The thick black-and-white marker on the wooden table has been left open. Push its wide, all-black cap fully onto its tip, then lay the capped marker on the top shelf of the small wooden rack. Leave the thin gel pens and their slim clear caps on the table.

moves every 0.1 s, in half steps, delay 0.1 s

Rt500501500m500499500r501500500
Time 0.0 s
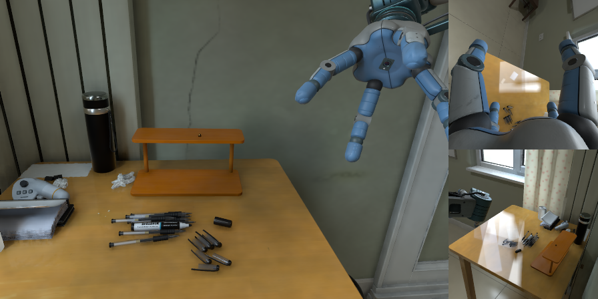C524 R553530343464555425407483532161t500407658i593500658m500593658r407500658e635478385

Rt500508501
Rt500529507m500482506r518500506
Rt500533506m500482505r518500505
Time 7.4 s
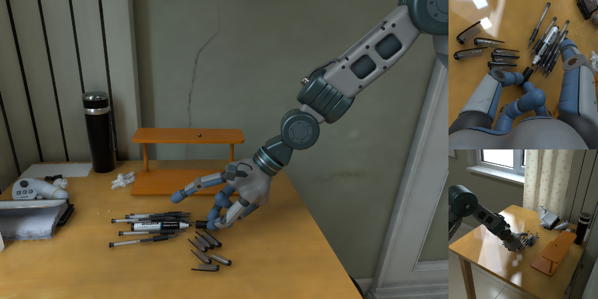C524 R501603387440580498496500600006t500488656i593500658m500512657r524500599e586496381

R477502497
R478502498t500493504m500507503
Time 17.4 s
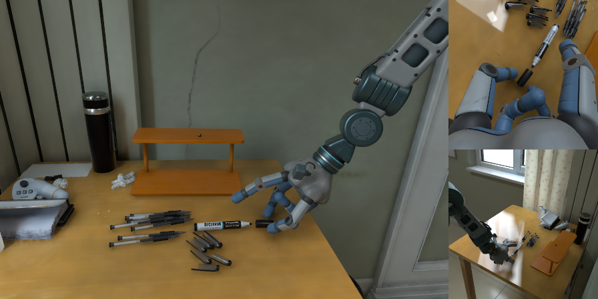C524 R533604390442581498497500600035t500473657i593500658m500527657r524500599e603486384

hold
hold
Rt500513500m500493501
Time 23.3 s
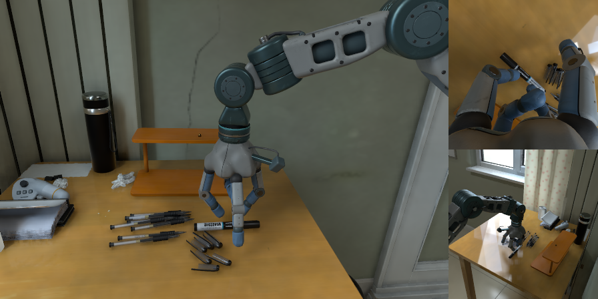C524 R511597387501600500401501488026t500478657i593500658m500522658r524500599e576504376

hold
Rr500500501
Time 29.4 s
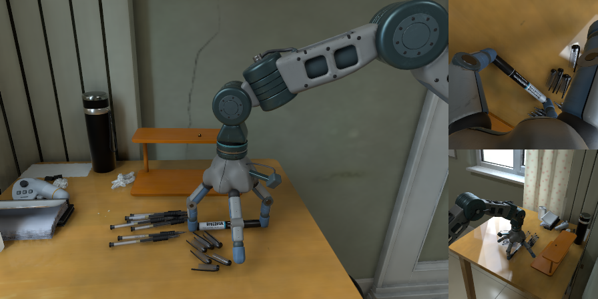C524 R510604387501600500401501488132t500425658i626500636m500576658r374500636e574507376

R499412518520496502500
R497400523526496504500
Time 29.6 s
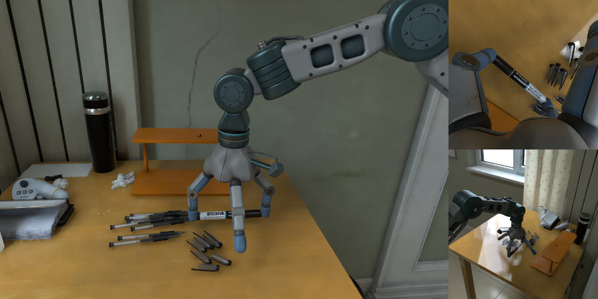C524 R510597389500600503401500488132t500425658i626500636m500576658r374500636e576504375

R496398532528496506500
R493408551531494507500
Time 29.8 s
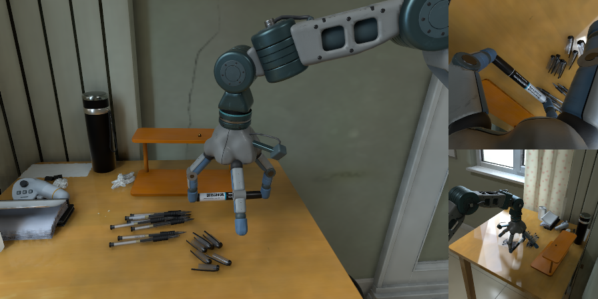C524 R510586391498599512401499486132t500425658i626500636m500576658r374500636e578500372

R487424568535494505500
R482446588536496504500
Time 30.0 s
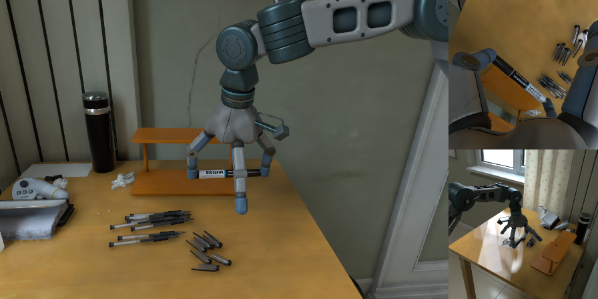C524 R509576396495597522401498484132t500425658i626500636m500576658r374500636e580497368

R481466599534496503500
R479484606530496505500
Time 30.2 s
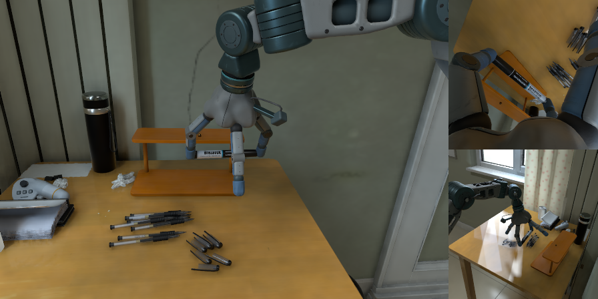C524 R507570406492594533402498482132t500425658i626500636m500576658r374500636e578498366

R478496609528498504500
R476504608528498504500
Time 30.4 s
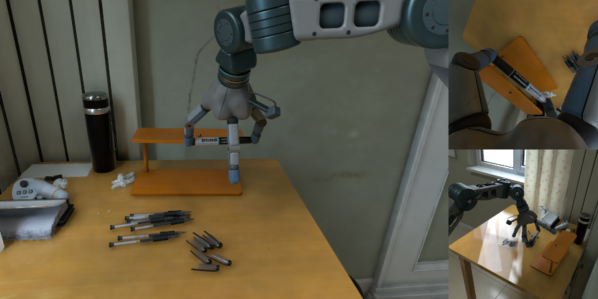C524 R505567417490590542402499480132t500425658i626500636m500576658r374500636e575500368

R473510607526496504500
R478512594524496505500
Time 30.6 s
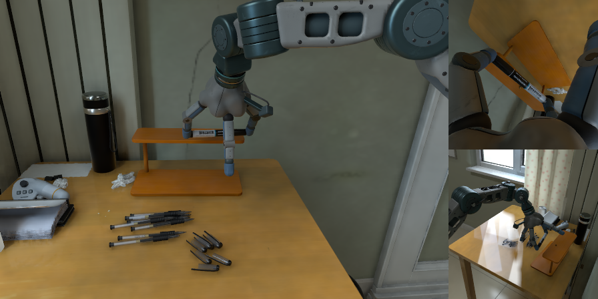C524 R503568428489586550402500479132t500425658i626500636m500576658r374500636e571505370

R485514578521498504500
R490516554514498503500
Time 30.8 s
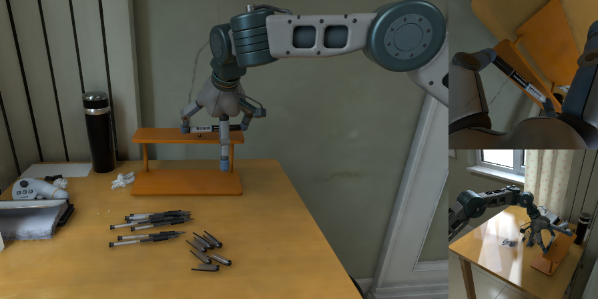C524 R500569439487581557403500478132t500425658i626500636m500576658r374500636e569509373

R493516535
R498508520
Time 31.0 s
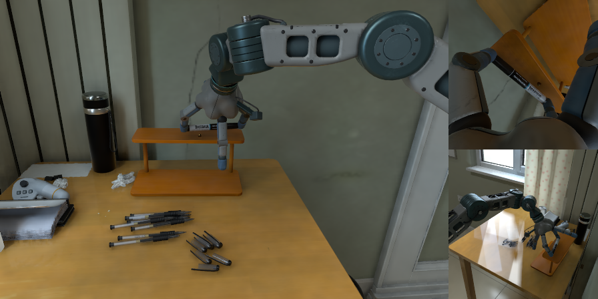C524 R499570445486578561403501477132t500425658i626500636m500576658r374500636e568512375

hold
hold
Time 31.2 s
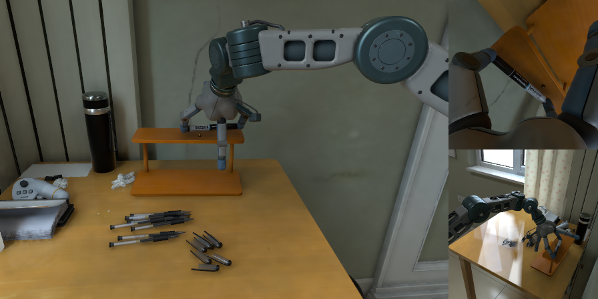C524 R499572447486578561403501477132t500425658i626500636m500576658r374500636e567514376

hold
hold
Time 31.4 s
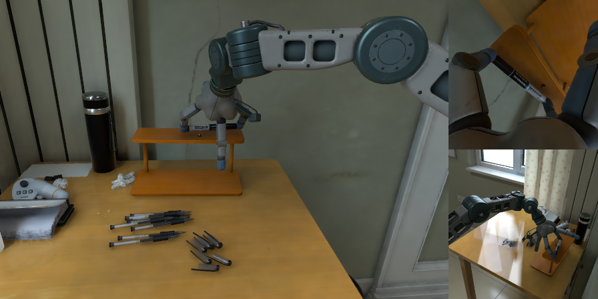C524 R499571447486578561403501477132t500425658i626500636m500576658r374500636e567514376

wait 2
R502504499
R503508501
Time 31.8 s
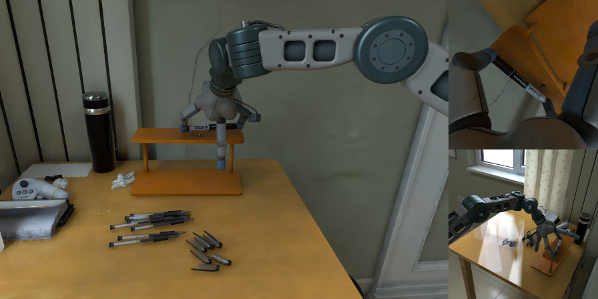C524 R499572447486578561403501477132t500425658i626500636m500576658r374500636e567513376

R503508501
R501506502
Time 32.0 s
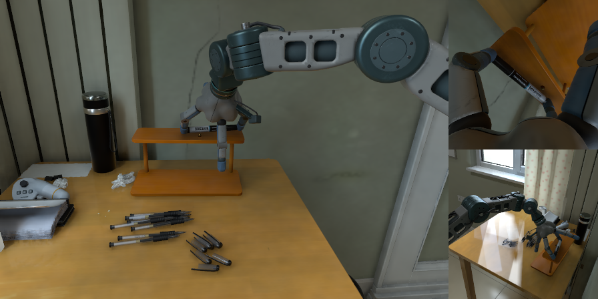C524 R499573447486578561403501477132t500425658i626500636m500576658r374500636e568513376

R500506500
R501506502
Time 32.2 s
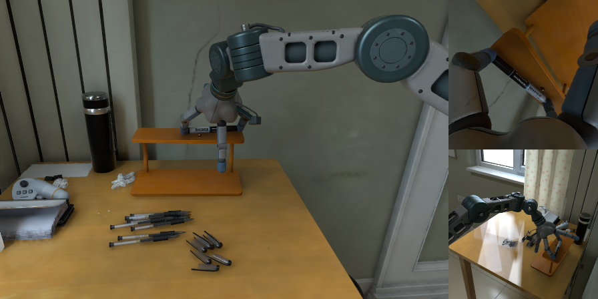C524 R499573447486578561403500477132t500425658i626500636m500576658r374500636e568513376

R503506501
R500500500
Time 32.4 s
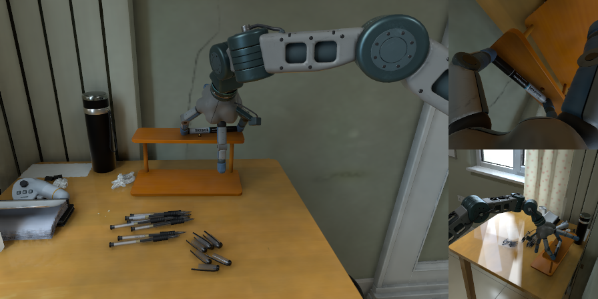C524 R499573447485577562403500477132t500425658i626500636m500576658r374500636e568513377

hold
hold
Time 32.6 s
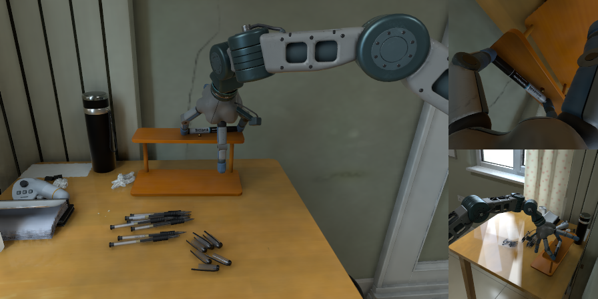C524 R499573447486578561403500477132t500425658i626500636m500576658r374500636e568513377

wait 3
R503500501t500516501m500472500
Rt500501500m500501500
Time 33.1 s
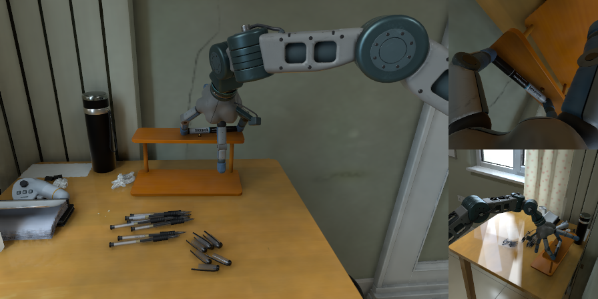C524 R499573447486578561403500477132t500425658i626500636m500576658r374500636e568513377

R501498502t500498500m500502500
Rt500496500m500504500
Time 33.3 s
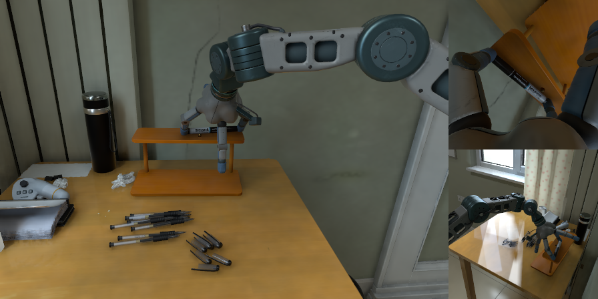C524 R499573447486578561403500477134t500424657i626500636m500577658r374500636e568513377

Rt500489500i500500501m500509500r500500501
R500500500t500486501i499500501m500516500r501500501
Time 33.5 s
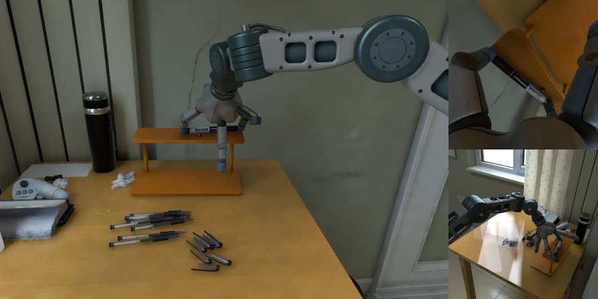C524 R499573448486578561403500477139t500422657i626500636m500580657r374500636e568513377

Rt500489500i498500502m500512500r502500502
Rt500494500
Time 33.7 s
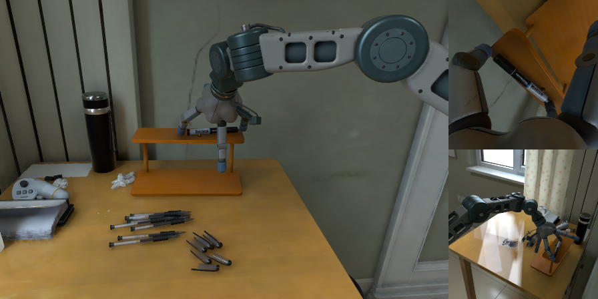C524 R499573448486578561403500477156t500413658i626500636m500588658r374500636e568513377

hold
hold
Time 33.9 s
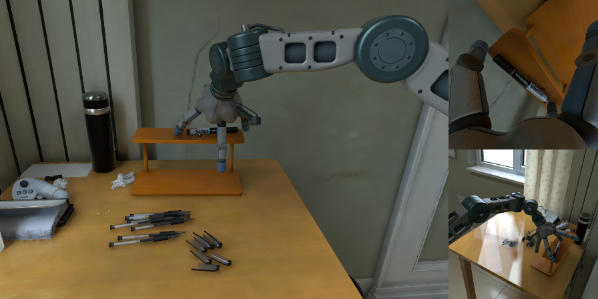C524 R499573448486578561403501477161t500408658i625500637m500594657r375500637e568513377

hold
R500498500
hold
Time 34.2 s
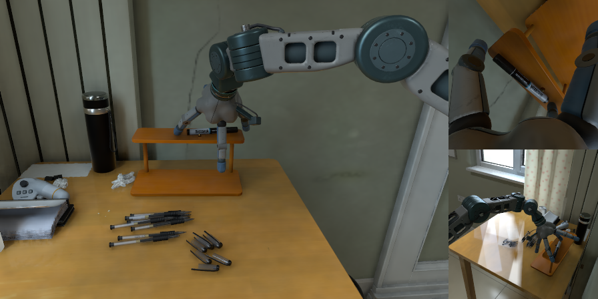C524 R499573448486578561403501477161t500407658i624500637m500594657r376500637e568513377

R502496499
R503488497
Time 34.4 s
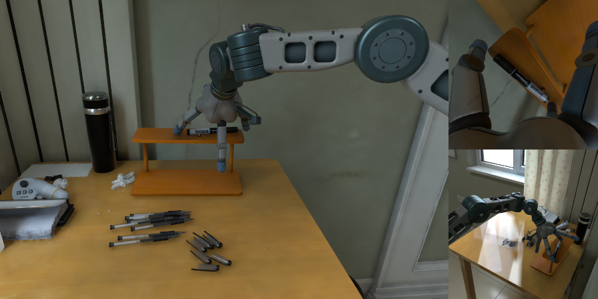C524 R499573448486578561403501477161t500407658i624500637m500594657r376500637e568513377

R506474489
R513460473
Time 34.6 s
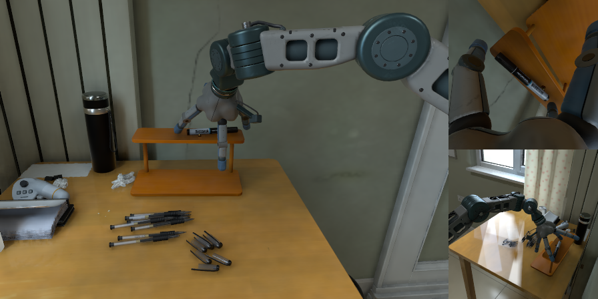C524 R500571447486578561403500477161t500407658i624500638m500594657r376500637e568512376

R525448455
R536444440
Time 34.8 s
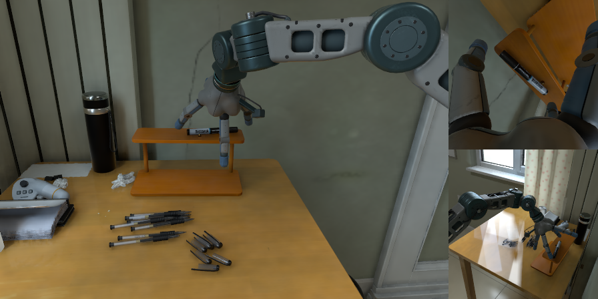C524 R501567444486578561403500477161t500407658i624500638m500594657r376500638e570509375

R545446427
R550454423
